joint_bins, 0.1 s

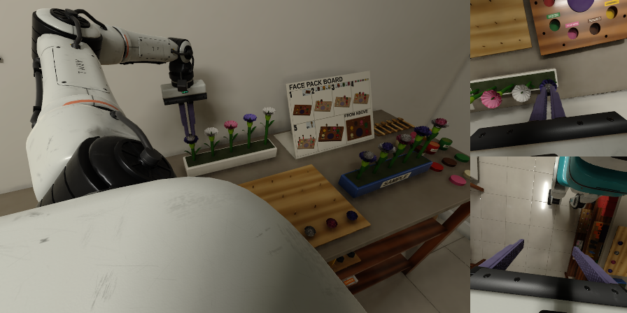R joints 99 42 -62 119 -65 115 -95, 331 -170 372, 0 0 -100, 0 100 0, 128. L joints 44 109 -70 67 -67 74 -134, 196 753 177, 0 0 -100, -100 2 0, 9. Torso joints 402. Base. Head 69 39. Camera 101 80 602, 28 73 -63, 93 -36 0

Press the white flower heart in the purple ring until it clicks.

128 128 128 128 128 128 128 255 128 128 127 128 129 127 127 19 128 128 128 128 128 128
